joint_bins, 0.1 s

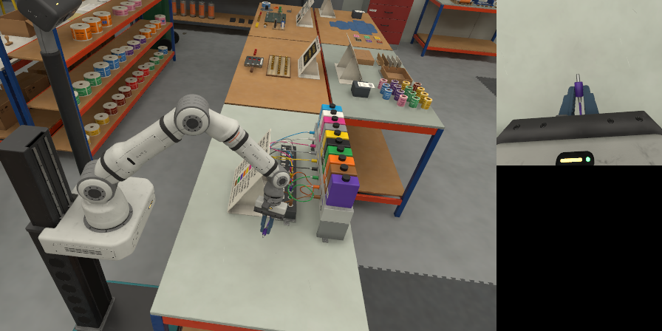R joints -10 46 90 -18 53 125, 628 50 110, -9 -26 -96, -97 23 2, 13. Torso joints 604. Base. Camera 568 -785 1066, -2 78 -62, 99 8 7

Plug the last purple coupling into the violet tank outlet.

129 127 127 127 126 115 1 128 128 128 128
